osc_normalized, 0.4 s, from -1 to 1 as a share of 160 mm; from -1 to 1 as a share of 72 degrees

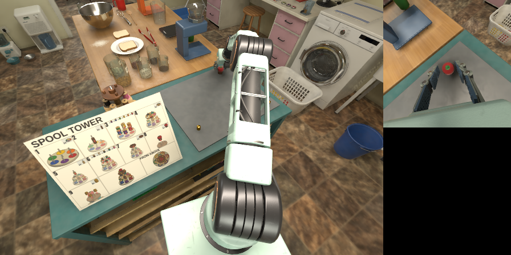R 796 -325 59, 57 -14 -81, -25 -97 0, 50. Base. Head -18 54. Camera -11 113 696, 56 -18 -81, -30 -95 0

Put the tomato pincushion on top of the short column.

[0.000, -0.005, -0.022, 0.000, 0.000, 0.000, 0.61, 0.000, 0.000, 0.000, 0.000, 0.000]
